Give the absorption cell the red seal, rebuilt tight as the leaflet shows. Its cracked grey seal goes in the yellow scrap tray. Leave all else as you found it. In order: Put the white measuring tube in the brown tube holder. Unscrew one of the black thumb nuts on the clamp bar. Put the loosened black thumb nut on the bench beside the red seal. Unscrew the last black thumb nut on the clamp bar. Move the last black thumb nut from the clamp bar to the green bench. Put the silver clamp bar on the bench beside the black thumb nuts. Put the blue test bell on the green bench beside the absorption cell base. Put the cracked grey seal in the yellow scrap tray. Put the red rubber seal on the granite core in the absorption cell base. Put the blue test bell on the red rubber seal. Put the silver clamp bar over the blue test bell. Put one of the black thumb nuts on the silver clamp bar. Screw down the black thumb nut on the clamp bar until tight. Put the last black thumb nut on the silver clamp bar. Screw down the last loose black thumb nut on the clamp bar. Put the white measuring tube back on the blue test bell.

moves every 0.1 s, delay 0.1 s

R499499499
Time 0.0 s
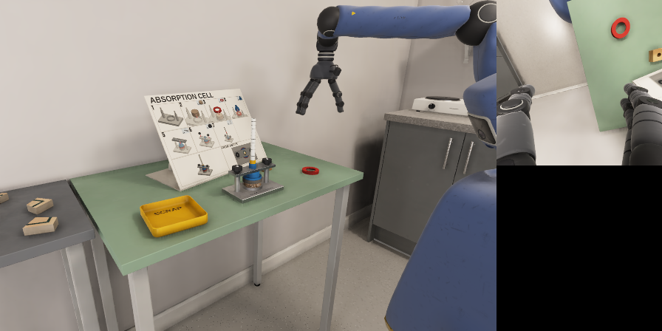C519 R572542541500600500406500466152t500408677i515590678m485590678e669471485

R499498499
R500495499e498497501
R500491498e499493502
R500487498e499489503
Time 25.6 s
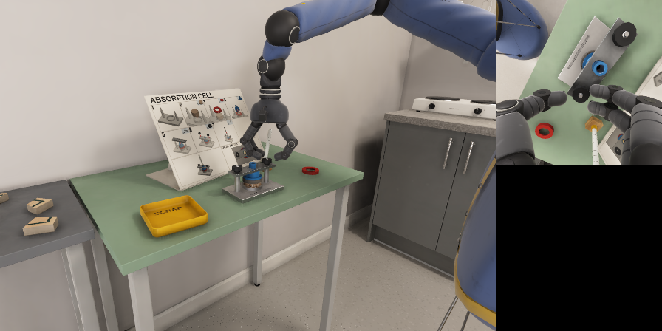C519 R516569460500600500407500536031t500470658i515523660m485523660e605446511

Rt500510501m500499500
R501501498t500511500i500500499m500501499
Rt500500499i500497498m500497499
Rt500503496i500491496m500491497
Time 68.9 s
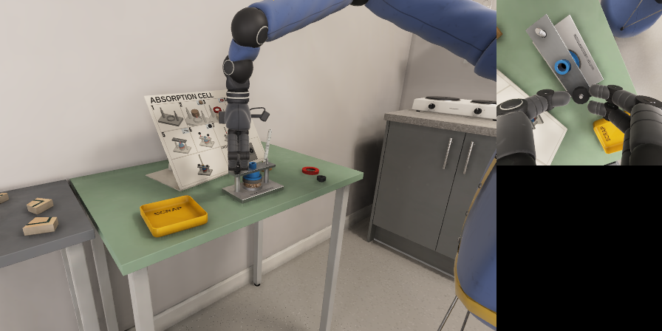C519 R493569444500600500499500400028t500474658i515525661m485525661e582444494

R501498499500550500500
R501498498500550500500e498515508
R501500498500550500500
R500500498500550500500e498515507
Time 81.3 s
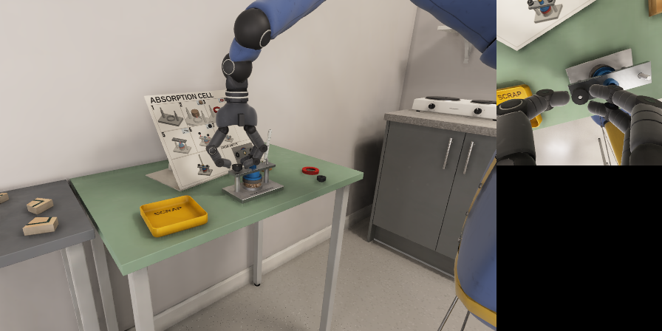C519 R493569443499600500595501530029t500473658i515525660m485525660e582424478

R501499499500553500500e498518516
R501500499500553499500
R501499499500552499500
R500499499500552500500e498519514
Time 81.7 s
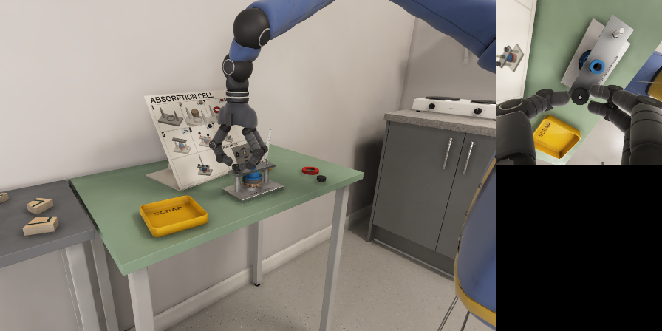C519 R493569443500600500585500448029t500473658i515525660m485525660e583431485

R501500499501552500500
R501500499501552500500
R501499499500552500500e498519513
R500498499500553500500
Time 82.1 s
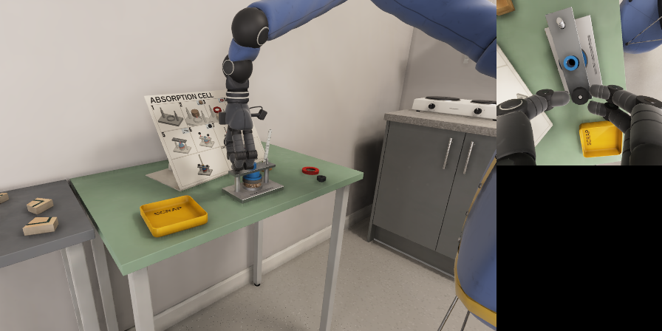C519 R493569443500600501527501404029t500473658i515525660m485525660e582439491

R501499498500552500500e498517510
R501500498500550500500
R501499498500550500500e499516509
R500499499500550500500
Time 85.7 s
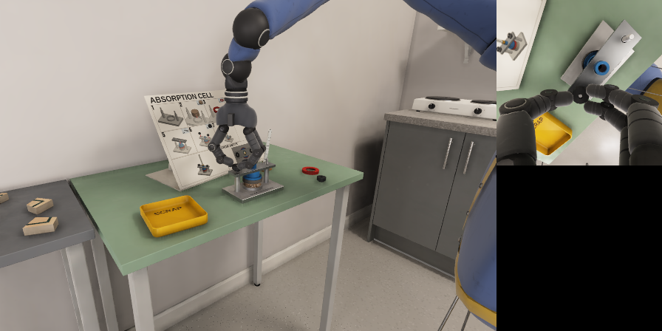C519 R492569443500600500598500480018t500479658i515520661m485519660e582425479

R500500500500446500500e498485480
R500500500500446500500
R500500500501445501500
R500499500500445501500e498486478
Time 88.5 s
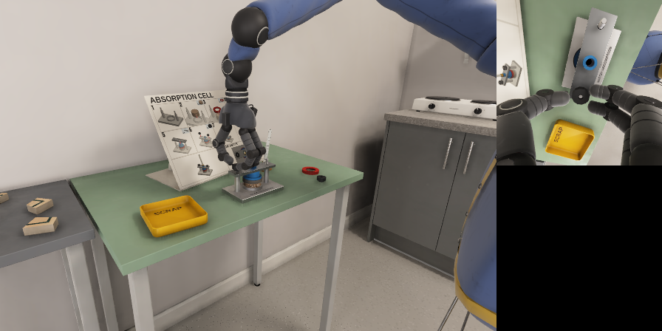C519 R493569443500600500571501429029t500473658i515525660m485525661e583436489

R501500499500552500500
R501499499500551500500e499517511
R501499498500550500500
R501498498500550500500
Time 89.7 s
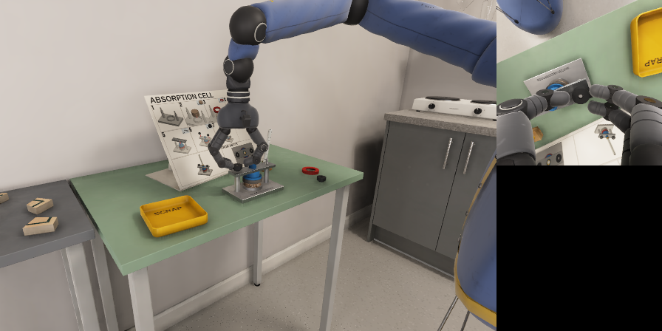C519 R494569443500600500401500485029t500473658i515525660m485526661e582455501

R501499498500530500500e498504501
R500499498500514500500i500495500e499496498
Rt500503500i500495500m500494500
Rt500498499i500499500m500499499
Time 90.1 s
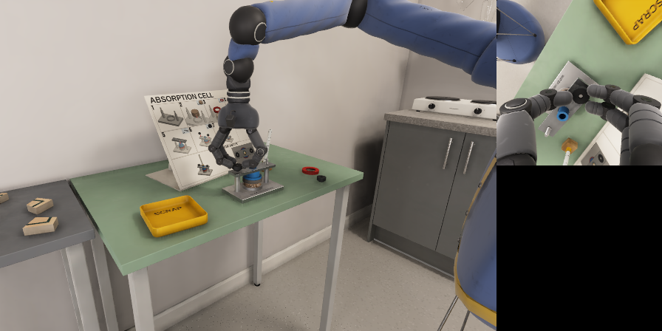C519 R494569443500600500405500530020t500478659i515521660m485520661e582457501

R500499499500500500500t500507495i500493496m500492496
Rt500515490i500487493m500486492
R500499499501495500500t500516490i500486492m500486492
R501499499501478500500t500515492i500486493m500486493
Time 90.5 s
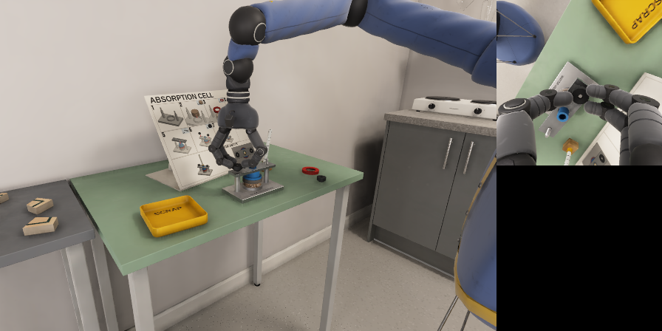C519 R494569443500600500405500531019t500478658i515520660m485519660e582456501

R500498499500460500500e501490495
R500498499500452500500t500516492i500485493m500485493
R501498499500449500500t500519490i500482491m500483491e502485493
R501498499500449500500t500521488i500480489m500481489
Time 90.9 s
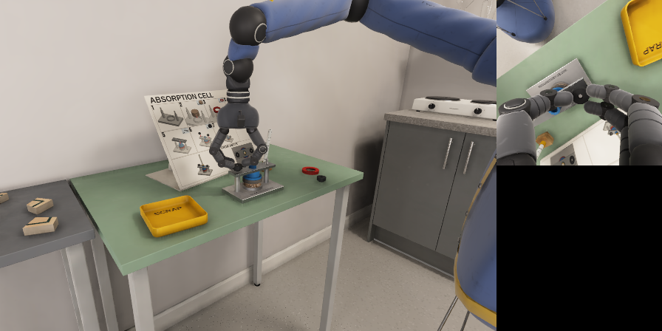C519 R494569443500600500401500484018t500479658i515520660m485519661e582453499

R500498499500449500500t500520488
R500498499500450500500t500520488m500480489e500487492
R500498499501450500500i500480489
R500498499501450500500t500519490m500481490
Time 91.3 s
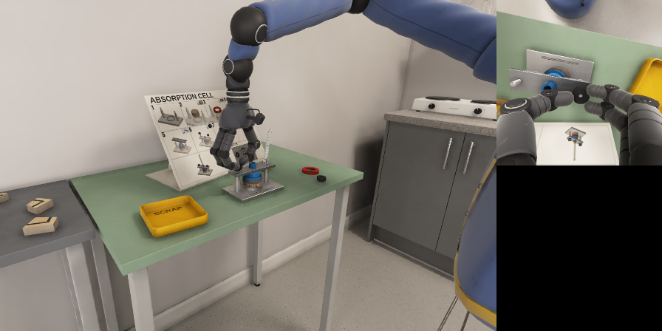C519 R493568444500600499437500422018t500480658i515521661m485519661e583446496

R500498499500450500500t500518490i500481490e499485489
R500498499500449500500m500482490
R500498499501449500500t500517490
R501498499500448500500i500482490m500483490e499485487
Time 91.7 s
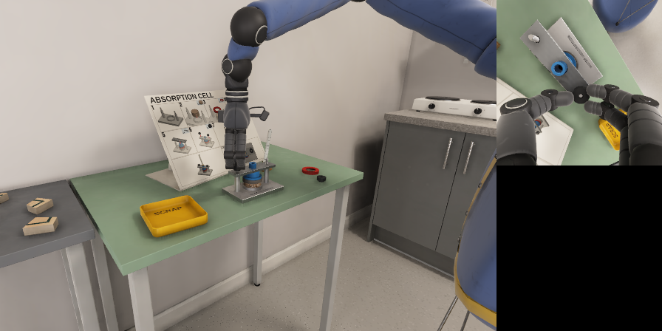C519 R493568443500600500505500400018t500480659i515520661m485519661e583440492

R501498499500448500500t500516491i500483491m500483491
R501498499500448500500t500515491m500484491
R501497499501447500500t500515492e499483484
R501497499501447500500i500484491
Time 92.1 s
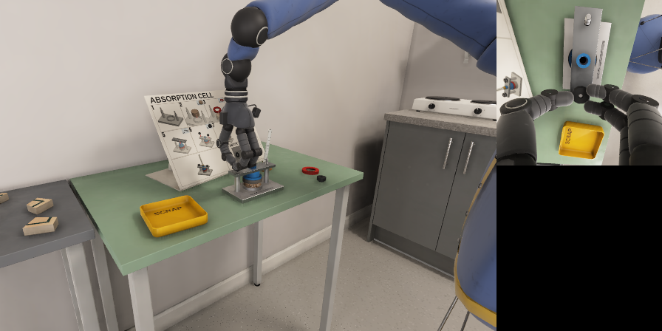C519 R492568443500600500571500430018t500480659i515520661m485519661e582433486

R501497499500447500500t500514492m500485491e500482483
R501497499500448500500m500485492
R501497500500453500500
R501497500500460500500
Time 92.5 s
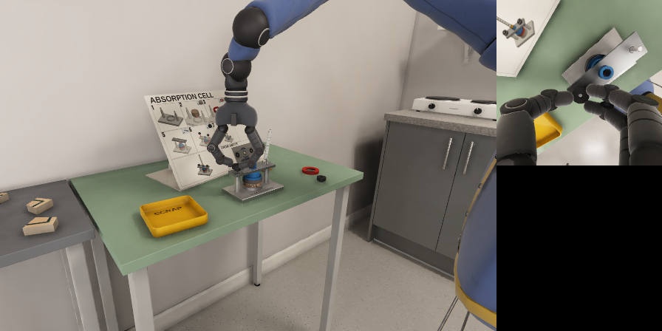C519 R493568443500600500600500499018t500479659i515520661m485519661e582425479

R500498500500465500500e499498497
R500499500501467500500e498502501
R500499499500467500500t500514492i500486491m500486492
R501499499500466500500t500514493e499498496
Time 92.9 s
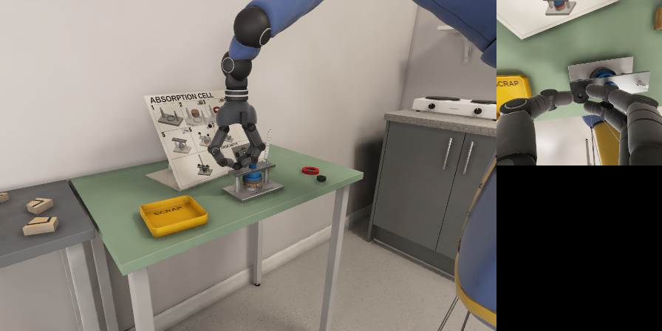C519 R493568442500600500586500550018t500479659i515520661m485518661e582423477

R500499499500467500500e499504503
R500499499500467500500
R500499499500476500500
hold
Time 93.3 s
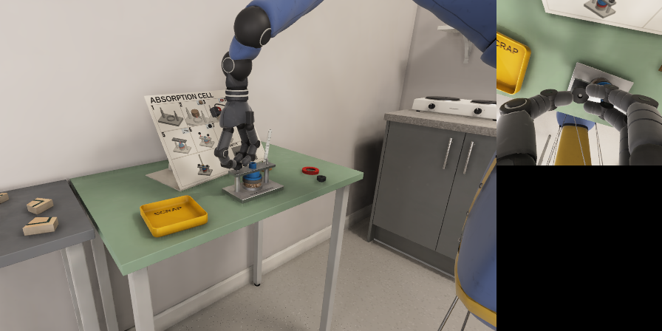C519 R493568442500600500553500585018t500479659i515519661m485518661e583422476

hold
R500493499t500512494i500487493m500488494
R500486499t500511494i500488493m500490494
R503478499501508500500t500513493i500488493m500489494
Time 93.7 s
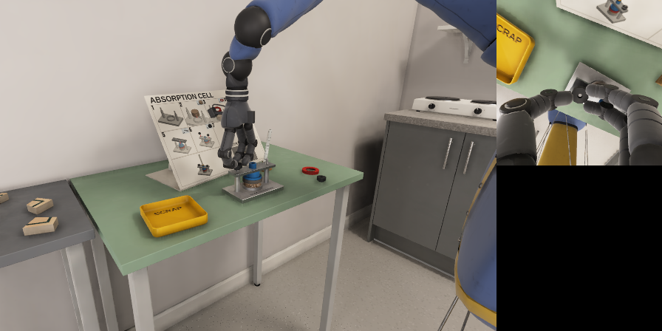C519 R493568442500600500545500590018t500479659i515519661m485518661e583421475

R509474500501517500500t500514492i500487492m500488493
R524480503500528500500
R539490508500537500500
R550497511500543500500e537506536
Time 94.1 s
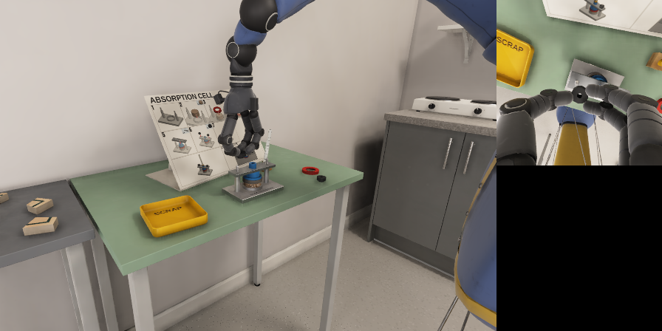C519 R497558443500600500564500577017t500478660i515519660m485517661e590418478

R554499510500547500500e540506536
R555499509500549500500e541507535
R555501510500549499500e540509533
R548510509500546499500e532514529
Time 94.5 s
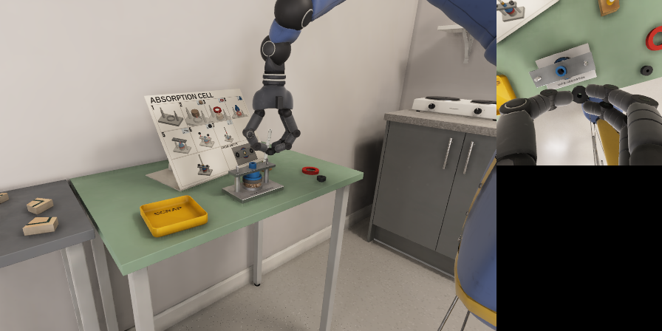C519 R519558448498600500598501522017t500478660i515519660m485517661e607420493

R539521508500545499500e520520527
R523536505499545499500e502529524
R511547503499545499500i500487493m500489494e487536521
R504550500500539499500e479538516
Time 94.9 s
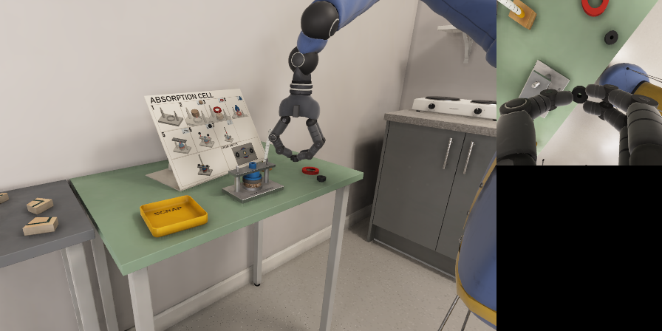C519 R535566452499600500590501457017t500478660i515519660m485517660e616427504

R502544498501530499500e478534512
R501530497500516500500e485524508
R501519498500506500500t500510494i500491495m500492496
R501508500t500503499i500497499m500497499
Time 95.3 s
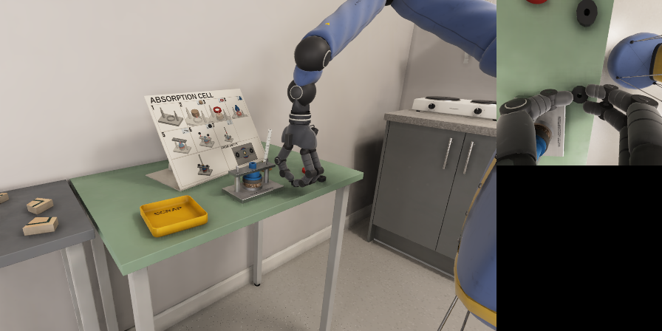C519 R536585452500600500563500423017t500478660i515519660m485517660e608440509

R500503499t500499500i500501500m500501500
R500500499t500497500i500502500m500502500
Rt500496500i500504500m500504500
Rt500495500i500505500m500505500
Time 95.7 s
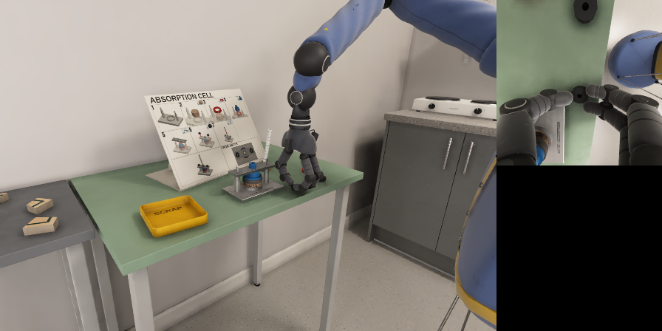C519 R537587452500600500563500422019t500478660i515520660m485518660e607442510

Rt500494500i500507500m500509500
Rt500496499
hold
R500499499
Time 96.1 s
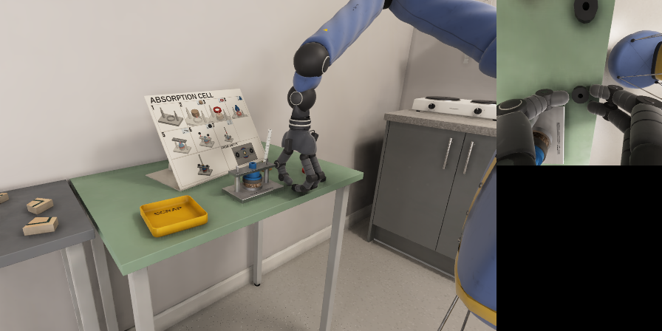C519 R537588452500600500563500422032t500471659i515526661m485526661e607442510

hold
hold
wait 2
R500486499t500495500i500505500m500505500
R499471499t500492502i500508502m500508502
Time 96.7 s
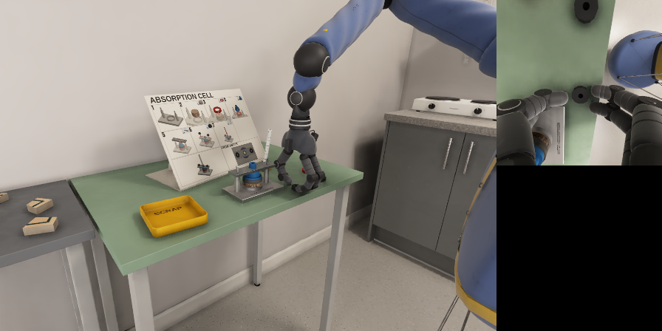C519 R537587452500600500563500422035t500471659i515528661m485528661e607442510

R500455499e521474494
R499448498e523470490
R491448496e516472487
R480456495e503479486
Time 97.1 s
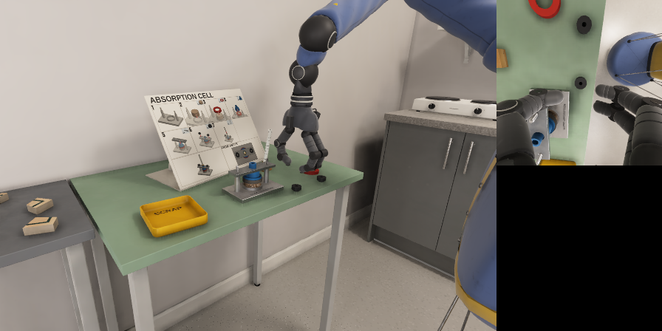C519 R536569452500600500563500422050t500463661i515535662m485535662e615432507

R464471494e484488484
R453486492e468497482
R445496489500500500500e458504480
R443500487e456507479
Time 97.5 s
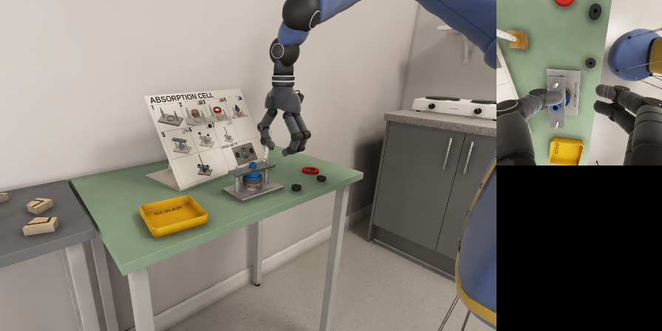C519 R520559450501600500563500422050t500463661i515535662m485536663e609426500

R447503489e458509480
R454508491
R468521494
R483534497
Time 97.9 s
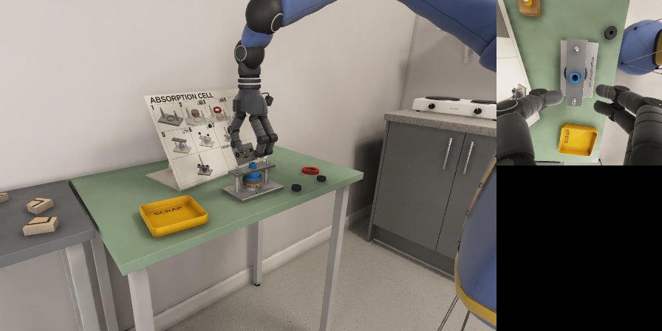C519 R501561446501600500563499422050t500463661i515535662m485536663e592429491

R495536499
R500529499t500505498i500497498m500496498e490517505
R502515499t500511498i500490498m500489498e495509502
R501505498t500506497i500496499m500496499
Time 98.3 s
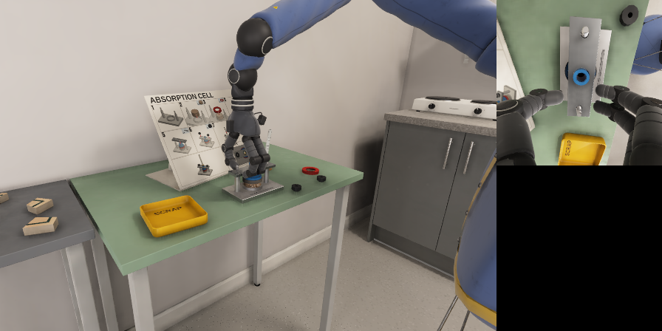C519 R497575446501600500563500422047t500465660i515534662m485534662e584437491

R501500499t500499499i500500499m500500499
Rt500505498i500497498m500496498
Rt500514495i500489495m500488495
Rt500522491i500482493m500482493
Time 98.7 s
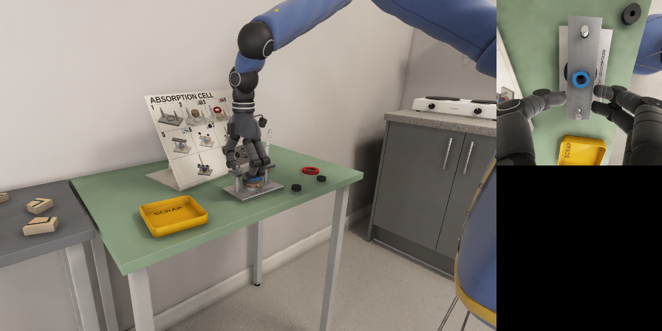C519 R497576446500600500563500422037t500470658i515530660m485529660e584438492

R500499498t500523489i500480492m500480491
hold
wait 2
R500493499
R500488499
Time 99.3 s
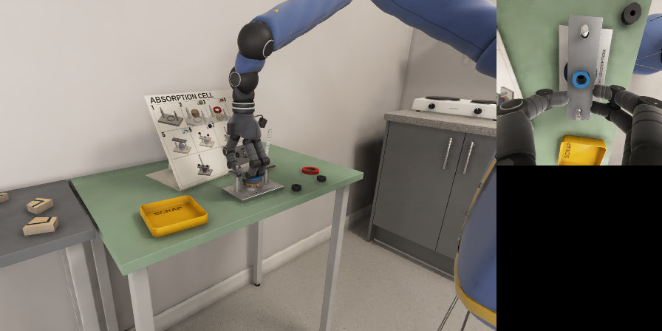C519 R497576446500600500563500422033t500472658i515528660m485528660e584438492

R500484499
R501482498
R502477499
R507473500
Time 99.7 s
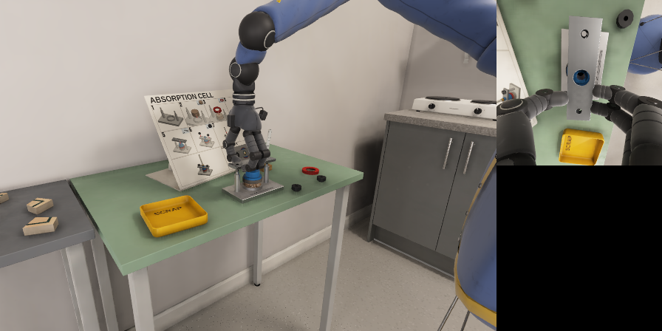C519 R497569446500600500563500422033t500472658i515528660m485528660e586435491

R521477503e522485505
R536486507e530488513
R548493510e537492520
R552497511e540496523
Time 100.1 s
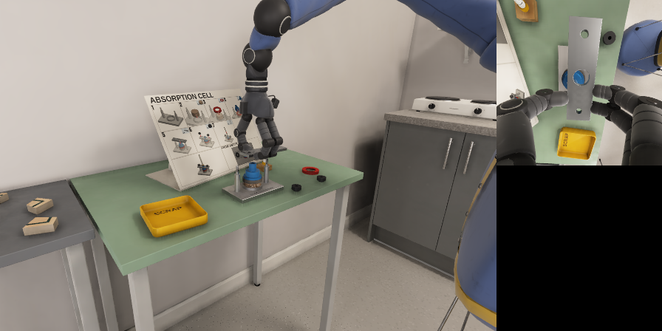C519 R508562448499600500563501422033t500472658i515528660m485528660e595429493

R553498512e542498523
R553500511e541500522
R551505510e538503520
R545514507e529508518
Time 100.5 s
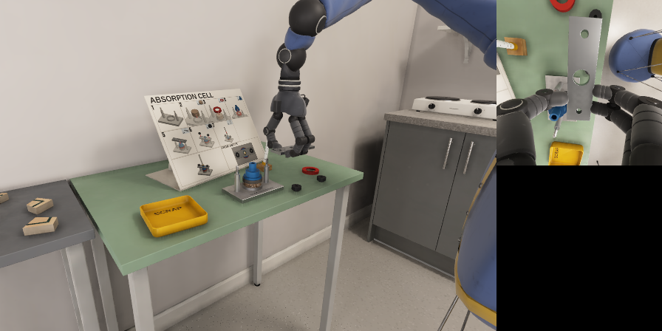C519 R527562453499600500563501422033t500472658i515528660m485528660e613427503

R531529505e511517517
R517541502e493525515
R506546501e483529512
R502542500e482528510
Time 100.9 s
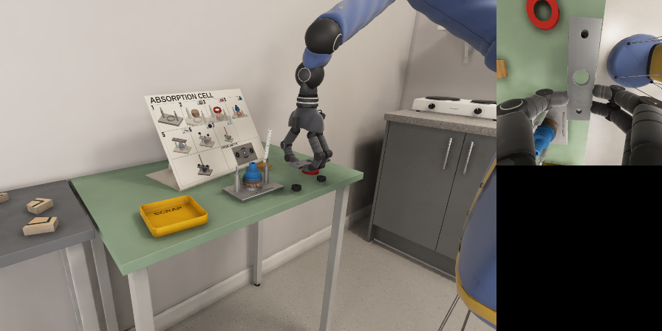C519 R541576456500600500563500422033t500472658i515528660m485528660e619433510

R502529499t500521489i500482492m500482492
R502517499t500516492i500486494m500486494
R501508499t500506498i500495499m500495499
Rt500499500i500501500m500501500
